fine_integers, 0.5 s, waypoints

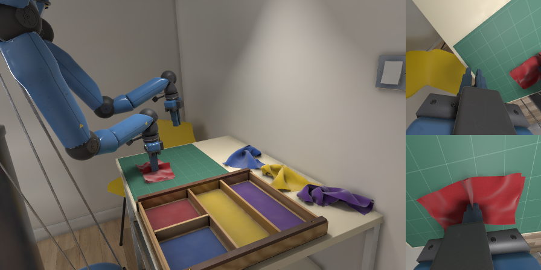R 416 52 809, 0 0 -100, -1 -100 0, 2. L 596 249 932, 8 0 -100, -71 -70 -6, 12. Base. Camera 195 -1021 1286, 37 88 -31, 91 -41 -7
41581,5193,80901,-31388,153,20,247,59571,24901,93241,-28614,11982,-1190,1208,0,0,0

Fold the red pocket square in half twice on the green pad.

41488,5189,84176,-31398,158,31,180,59578,24893,93255,-28613,11982,-1190,1208,7,14,2
